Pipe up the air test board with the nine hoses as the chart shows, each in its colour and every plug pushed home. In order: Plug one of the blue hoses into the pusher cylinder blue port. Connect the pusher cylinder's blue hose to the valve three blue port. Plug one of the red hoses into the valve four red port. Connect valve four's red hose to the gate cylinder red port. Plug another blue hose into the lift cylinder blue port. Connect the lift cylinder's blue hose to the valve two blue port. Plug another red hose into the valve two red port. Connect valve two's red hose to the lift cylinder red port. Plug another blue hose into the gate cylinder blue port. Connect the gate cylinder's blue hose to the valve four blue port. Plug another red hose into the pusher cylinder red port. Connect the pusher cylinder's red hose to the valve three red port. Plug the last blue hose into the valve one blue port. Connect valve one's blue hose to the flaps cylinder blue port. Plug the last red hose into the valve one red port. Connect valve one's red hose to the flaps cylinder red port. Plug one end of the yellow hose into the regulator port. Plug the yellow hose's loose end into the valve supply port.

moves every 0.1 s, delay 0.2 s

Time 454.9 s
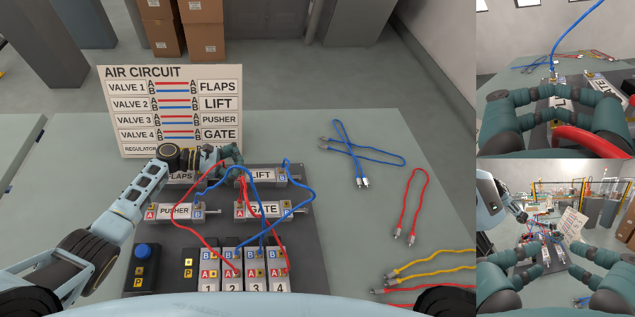C558 R609565304405517525526500597034t519475610i519525609m481525609r481475609e622573227 L507640335599514496495510401000t519505607i519493607m481494607r481506607e429611267 E500557

Lt500497498i500504497m500505497r500496497
Lt500492494i500512491m500512491r500488491
Lt500489491i500516486m500516485r500484486
Lt500493495i500511491m500511490r500489491
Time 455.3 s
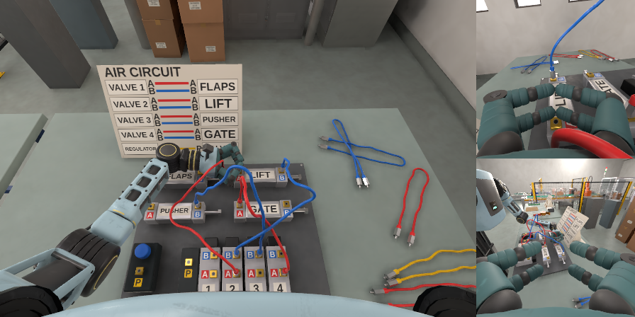C558 R609565304405517525526500597034t519475610i519525609m481525609r481475609e622573227 L507640335599514496495510401000t519507607i519492607m481493607r481508607e429611267 E500557

Lt500497498i500505496m500506495r500494496
Lt500501500i500501499m500501499r500499499
Lt500504502i500496502m500496502r500504502
Li500496502
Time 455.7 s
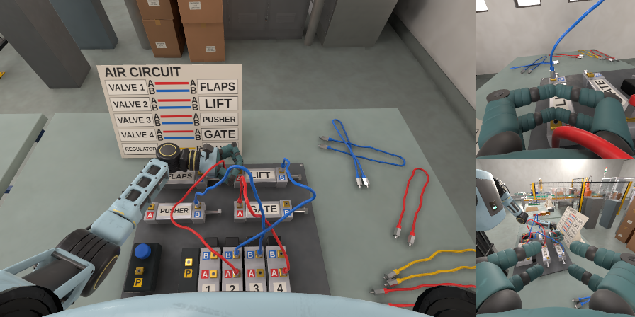C558 R609565304405517525526500597034t519475610i519525609m481525609r481475609e622573227 L507640335599514496495510401000t519505606i519494606m481495606r481505606e429611267 E500557

Lr500503501
Lt500497498i500504497m500505496r500496497
Lt500491493i500512490m500512489r500488490
Lt500489491i500516486m500516486r500484486
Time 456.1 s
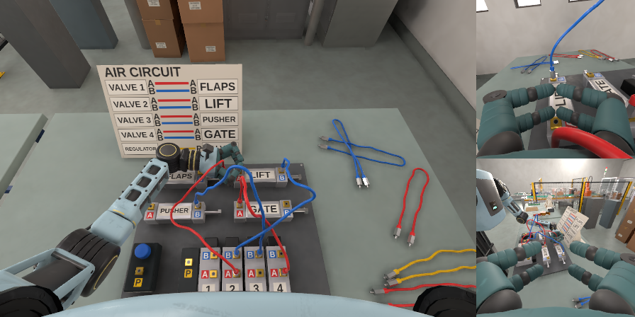C558 R609565304405517525526500597034t519475610i519525609m481525609r481475609e622573227 L507640335599514496495510401002t519508608i519491607m481492608r481509607e429611267 E500557

L498495499t500493495i500511492m500511491r500489491
L495482498t500497498i500505497m500506496r500494496
L489469497t500500501i500501500m500501499r500499499
L479460495502502501500t500503502i500496502m500497502r500503502e474496495
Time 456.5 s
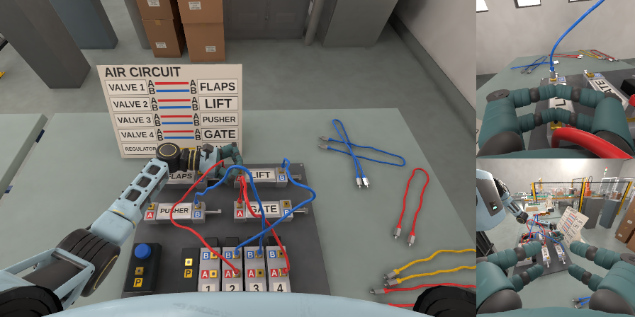C558 R609565304405517525526500597034t519475610i519525609m481525609r481475609e622573227 L507640335599514496495510401000t519505605i519495604m481495605r481505605e429611267 E500557

L468459492503504502500t500504502i500495502m500496502r500504502
L459463490503505504500
L453470488502505506500t500498498i500503498m500503498r500497498
L449477486502504508500t500491493i500511491m500511491r500489491
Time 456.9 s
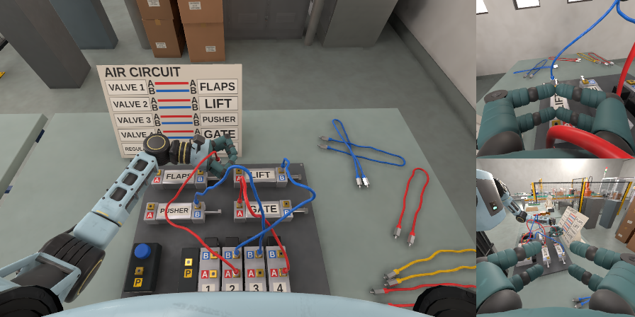C558 R609565304405517525526500597034t519475610i519525609m481525609r481475609e622573227 L501628334599516495493512401000t519508608i519491606m481493607r481508607e421610264 E500557

L448483484501504509500t500488490i500516486m500516486r500484486
L447488482501503510500t500492494i500512490m500513489r500487489
L446492481501503511500t500496497i500507495m500508494r500492494
L446496480501503511500t500499500i500502499m500503498r500497498
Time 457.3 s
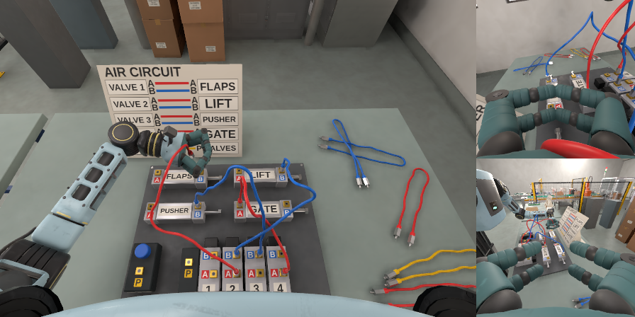C558 R609565304405517525526500597034t519475610i519525609m481525609r481475609e622573227 L484619330596525492488513402000t519505605i519494604m481495605r481505605e408606261 E500557

L446499478500503512500t500502502i500498502m500498501r500501501
L446502477500502512500t500499499i500501499m500502498r500498498
L447505476500502513500t500494495i500509493m500510492r500490492
L448508475500502513500t500490492i500514488m500514487r500486487
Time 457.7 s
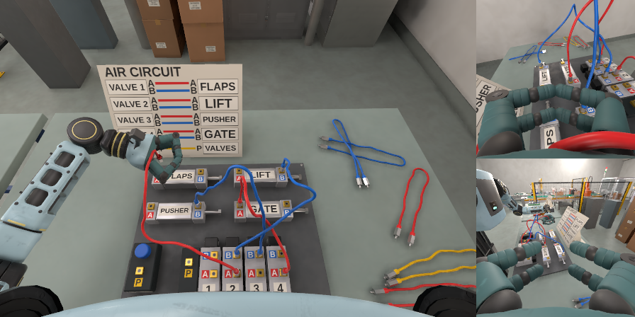C558 R609565304405517525526500597034t519475610i519525609m481525609r481475609e622573227 L466618323592538490484513402000t519506606i519493605m481494606r481506606e397599255 E500557

L450512474499503514500i500513490m500513489r500486489
L451516474498503515500t500491494m500513489
L453520474498503515500e480472482
L456526473498503515500i500513490m500514489e483474483
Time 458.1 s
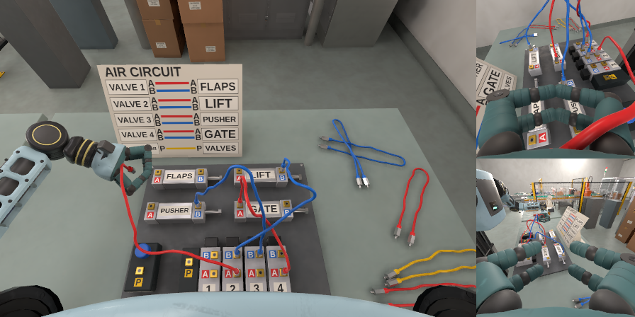C558 R609565304405517525526500597034t519475610i519525609m481525609r481475609e622573227 L448621315585552489481510402000t519505605i519495604m481495605r481505605e387591246 E500557

L459531473498503514500t500491493r500486489
L464537474498502514500
L468540476498501513500t500490493m500515488r500485488
L473541477499501512500i500514489r500485487
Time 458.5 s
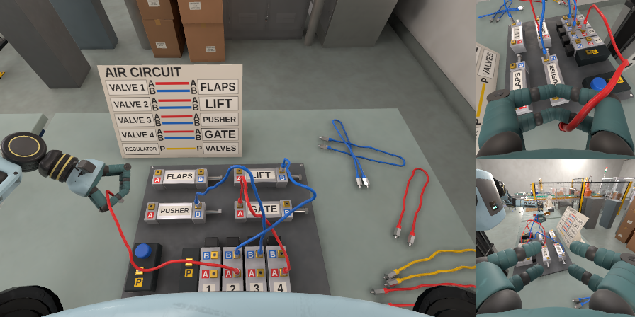C558 R609566304405517525526500597034t519475610i519525609m481525609r481475609e622573227 L433629307575565485477505403000t519504606i519495605m481496606r481505606e381583240 E500557

L479536480500501510500t500490492m500515487
L487524487
hold
hold
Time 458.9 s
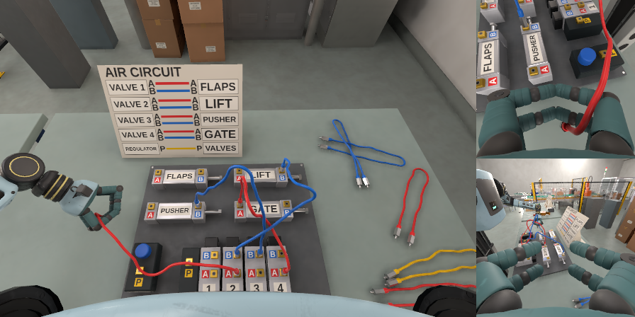C558 R609566304405517525526500597034t519475610i519525609m481525609r481475609e622573227 L423643299565574484475500403000t519504607i519495606m481496607r481505607e379580235 E500557

hold
hold
L497503498501500505500t500491492i500513489m500514487r500486487
L494507498503500510500t500500498i500504496m500505495r500495495
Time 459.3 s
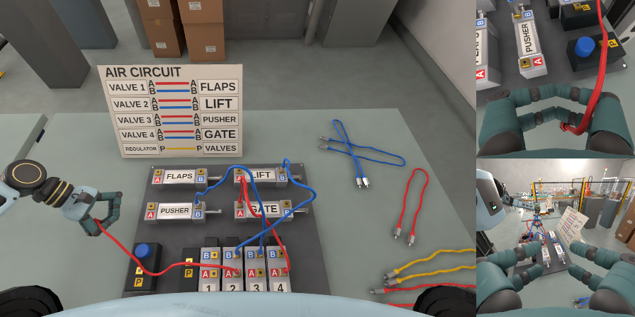C558 R609566304405517525526500597034t519475610i519525609m481525609r481475609e622573227 L421646298563576484475500403000t519504607i519495606m481496607r481505607e379580235 E500557

L492511496504500515500t500514503i500488504m500488503r500512503
L492514495504500516500t500518504i500479506m500478505r500521505
L493515494504500517500t500520504i500480506m500479505r500520505
L494515493504500517500t500512502r500513502
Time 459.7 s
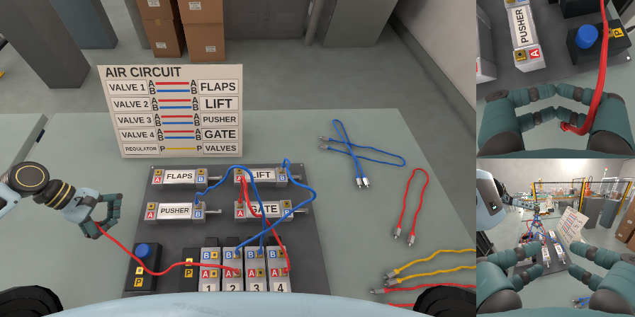C558 R609566304405517525526500597034t519475610i519525609m481525609r481475609e622573227 L419649297553584486475500403006t519512609i519490607m481491608r481510608e379578234 E500557

L496514491504500516500i500494501
L497513489504500515500
L497511488504500514500m500499500r500501500
L497509487503500512500
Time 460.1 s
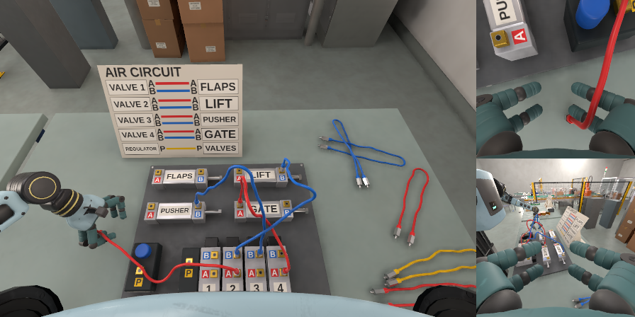C558 R609566304405517525526500597034t519475610i519525609m481525609r481475609e622573227 L417655295536593491475500403037t519527612i519474612m481473612r481527611e377575233 E500557

L497507486502500510500
L497505486502500507500
L497502486
L497501486501500502500e498491492
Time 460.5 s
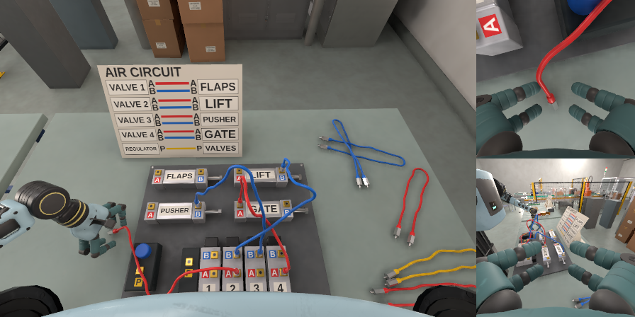C558 R609566304405517525526500597034t519475610i519525609m481525609r481475609e622573227 L416658291522597494475500403038t519527612i519473612m481473612r481527611e376572231 E500557

L498500487
L498500490
L499500494
hold
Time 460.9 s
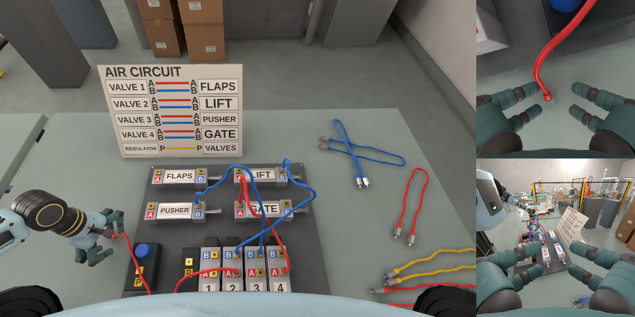C558 R609565304405517525526500597034t519475610i519525609m481525609r481475609e622573227 L415658287520598495475500403038t519527612i519473612m481473612r481527611e376569228 E500557

hold
hold
L502500500495499494500t500497498i500502498m500502498r500497498
L505500501490499488500
